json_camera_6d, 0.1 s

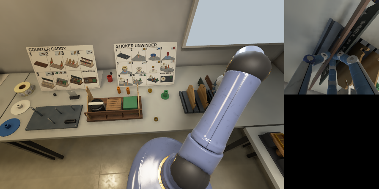R 471 -6 820, 2 60 80, -100 6 -2, 2, tips 0 -11 147, 7 5 145, -4 5 146. Base. Camera 743, 0 -60 -80
{"arm": {"position": [0.471, -0.006, 0.820], "rotation": [0.059, 0.795, -0.603, -0.998, 0.056, -0.023], "gripper": 0.002, "thumb": [0.000, -0.011, 0.147], "index": [0.007, 0.005, 0.145], "middle": [-0.004, 0.005, 0.146]}, "base": [0.000, 0.000, 0.000]}

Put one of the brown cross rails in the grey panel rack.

{"arm": {"position": [0.471, 0.002, 0.833], "rotation": [0.058, 0.799, -0.599, -0.998, 0.060, -0.017], "gripper": 0.005, "thumb": [0.000, 0.006, 0.137], "index": [-0.010, -0.006, 0.133], "middle": [0.012, -0.007, 0.133]}, "base": [0.000, 0.000, 0.000]}
